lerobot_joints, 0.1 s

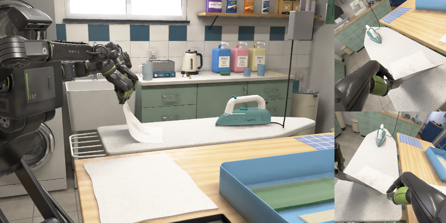R joints 116 18 -103 91 103 -54 55, 480 71 174, -25 21 -95, 89 43 -14, 0, tips 10 44 124, 16 52 126, 7 45 63, -10 43 56, -22 42 51. L joints 98 65 -73 132 78 -101 101, 398 238 163, -1 -25 -97, -83 -54 15, 0, tips 10 -45 121, 20 -49 123, 7 -45 63, -10 -43 56, -22 -42 51. Torso joints 377. Camera 1248 -1046 462, -44 87 -24, 89 45 1
{"right_j1.pos": 115.7, "right_j2.pos": 17.8, "right_j3.pos": -102.9, "right_j4.pos": 91.0, "right_j5.pos": 102.6, "right_j6.pos": -54.2, "right_j7.pos": 54.7, "right_grip.pos": 0, "right_thumb_x.pos": 10.1, "right_thumb_y.pos": 43.5, "right_thumb_z.pos": 124.2, "right_index_x.pos": 16.4, "right_index_y.pos": 52.4, "right_index_z.pos": 125.5, "right_middle_x.pos": 6.6, "right_middle_y.pos": 45.1, "right_middle_z.pos": 62.5, "right_ring_x.pos": -9.8, "right_ring_y.pos": 42.6, "right_ring_z.pos": 55.7, "right_little_x.pos": -21.9, "right_little_y.pos": 41.8, "right_little_z.pos": 51.0, "left_j1.pos": 97.6, "left_j2.pos": 64.5, "left_j3.pos": -72.6, "left_j4.pos": 131.7, "left_j5.pos": 78.1, "left_j6.pos": -101.0, "left_j7.pos": 100.7, "left_grip.pos": 0, "left_thumb_x.pos": 9.7, "left_thumb_y.pos": -44.6, "left_thumb_z.pos": 121.5, "left_index_x.pos": 20.1, "left_index_y.pos": -48.5, "left_index_z.pos": 123.4, "left_middle_x.pos": 6.6, "left_middle_y.pos": -45.1, "left_middle_z.pos": 62.6, "left_ring_x.pos": -9.9, "left_ring_y.pos": -42.8, "left_ring_z.pos": 56.1, "left_little_x.pos": -22.1, "left_little_y.pos": -42.1, "left_little_z.pos": 50.8, "t1.pos": 376.9}

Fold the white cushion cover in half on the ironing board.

{"right_j1.pos": 115.8, "right_j2.pos": 17.8, "right_j3.pos": -102.9, "right_j4.pos": 91.0, "right_j5.pos": 102.6, "right_j6.pos": -54.2, "right_j7.pos": 54.7, "right_grip.pos": 0, "right_thumb_x.pos": 17.3, "right_thumb_y.pos": 64.4, "right_thumb_z.pos": 115.8, "right_index_x.pos": 20.7, "right_index_y.pos": 32.2, "right_index_z.pos": 116.3, "right_middle_x.pos": 6.6, "right_middle_y.pos": 44.8, "right_middle_z.pos": 63.1, "right_ring_x.pos": -10.0, "right_ring_y.pos": 42.6, "right_ring_z.pos": 55.6, "right_little_x.pos": -21.3, "right_little_y.pos": 41.1, "right_little_z.pos": 51.3, "left_j1.pos": 97.5, "left_j2.pos": 64.5, "left_j3.pos": -72.6, "left_j4.pos": 131.6, "left_j5.pos": 78.1, "left_j6.pos": -100.9, "left_j7.pos": 100.6, "left_grip.pos": 0, "left_thumb_x.pos": 16.5, "left_thumb_y.pos": -57.1, "left_thumb_z.pos": 116.5, "left_index_x.pos": 19.0, "left_index_y.pos": -37.2, "left_index_z.pos": 117.3, "left_middle_x.pos": 6.6, "left_middle_y.pos": -45.1, "left_middle_z.pos": 62.6, "left_ring_x.pos": -10.0, "left_ring_y.pos": -43.0, "left_ring_z.pos": 56.0, "left_little_x.pos": -21.6, "left_little_y.pos": -41.5, "left_little_z.pos": 51.4, "t1.pos": 376.9}
